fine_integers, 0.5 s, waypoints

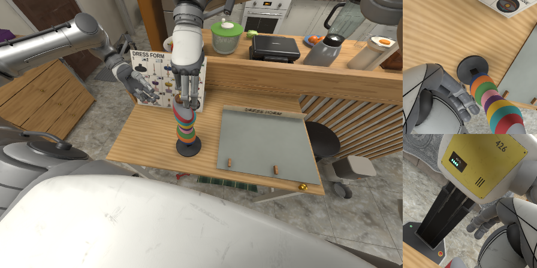R 399 138 387, -1 0 -100, -98 -17 2, 82, tips 11 2 134, 25 101 136, 7 98 135, -11 44 71. L 431 315 300, -35 -93 -10, -7 -8 99, 27, tips 14 -24 135, 25 -68 137, 7 -66 137, -11 -43 72. Base. Camera 120 26 655, 49 16 -86, 31 -95 0
39896,13788,38707,23952,-20125,-129,8162,1056,165,13404,2537,10100,13580,685,9794,13541,-1067,4364,7088,43132,31469,29979,16442,-3280,-2383,2684,1411,-2376,13469,2494,-6755,13662,651,-6605,13671,-1068,-4340,7159,0,0,0

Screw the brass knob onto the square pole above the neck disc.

38931,1325,38125,27201,-15366,-99,4945,1350,1995,13404,2541,8441,13534,686,8237,13550,-1067,4363,7097,43139,31407,29989,16452,-3282,-2386,2693,1382,-2400,13465,2493,-6708,13658,649,-6591,13665,-1116,-4338,7151,13,-13,-2
